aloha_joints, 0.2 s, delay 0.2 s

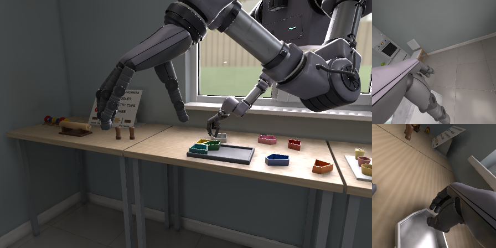R joints -49 33 95 -26 -39 105, 147 -524 31, 0 0 -100, 54 -84 0, 18, tips 15 30 124, 22 64 125, 5 63 125, -11 41 65, -27 38 59. L joints 30 27 96 27 -89 3, 593 425 352, 0 0 -100, -100 0 0, 96, tips 15 12 123, 26 -105 124, 5 -106 125, -16 -106 122, -40 -102 103. Torso joints 677. Base. Camera 614 804 429, -21 -95 -23, -98 22 -1
[0.518, 0.472, 1.684, 0.468, -1.545, 0.051, 1.00, 0.015, 0.012, 0.123, 0.026, -0.105, 0.124, 0.005, -0.106, 0.125, -0.016, -0.106, 0.122, -0.040, -0.102, 0.103, -0.862, 0.570, 1.651, -0.461, -0.686, 1.828, 0.19, 0.015, 0.030, 0.124, 0.022, 0.064, 0.125, 0.005, 0.063, 0.125, -0.011, 0.041, 0.065, -0.027, 0.038, 0.059, 0.677, 0.000, 0.000, 0.000]

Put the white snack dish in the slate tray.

[0.519, 0.472, 1.684, 0.468, -1.545, 0.051, 1.00, 0.015, 0.012, 0.123, 0.026, -0.105, 0.124, 0.005, -0.106, 0.125, -0.016, -0.106, 0.122, -0.040, -0.102, 0.103, -0.862, 0.570, 1.651, -0.460, -0.687, 1.828, 0.08, 0.015, 0.036, 0.124, 0.022, 0.056, 0.125, 0.005, 0.057, 0.125, -0.012, 0.041, 0.065, -0.027, 0.038, 0.059, 0.677, 0.000, 0.000, 0.000]
